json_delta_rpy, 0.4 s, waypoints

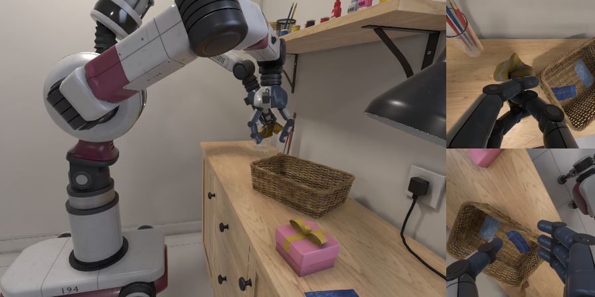R 583 -190 224, 4 -8 -100, -89 45 -7, 49, tips 0 -35 144, 23 32 146, 0 32 146, -23 32 146. L 705 110 217, 45 -19 -87, -16 -98 13, 0, tips 0 -7 140, 23 15 139, 0 -19 153, -23 15 139. Camera 289 -844 391, 22 93 -28, 98 -22 3

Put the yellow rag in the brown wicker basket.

{"right": {"position": {"x": 30.6, "y": 39.9, "z": -57.9}, "rotation": {"roll": 2.0, "pitch": 1.2, "yaw": 25.2}, "grip": 0.44, "thumb": {"thumb_x": 0.0, "thumb_y": -2.6, "thumb_z": 0.4}, "index": {"index_x": 0.0, "index_y": 3.8, "index_z": 0.2}, "middle": {"middle_x": 0.0, "middle_y": 3.8, "middle_z": 0.2}, "ring": {"ring_x": 0.0, "ring_y": 3.8, "ring_z": 0.2}}, "left": {"position": {"x": -0.2, "y": 4.9, "z": -0.1}, "rotation": {"roll": 0.2, "pitch": 0.1, "yaw": 0.0}, "thumb": {"thumb_x": 0.0, "thumb_y": -16.3, "thumb_z": -12.3}, "index": {"index_x": 0.0, "index_y": -0.4, "index_z": -0.4}, "middle": {"middle_x": 0.0, "middle_y": 36.4, "middle_z": -16.3}, "ring": {"ring_x": 0.0, "ring_y": -0.5, "ring_z": 0.1}}}
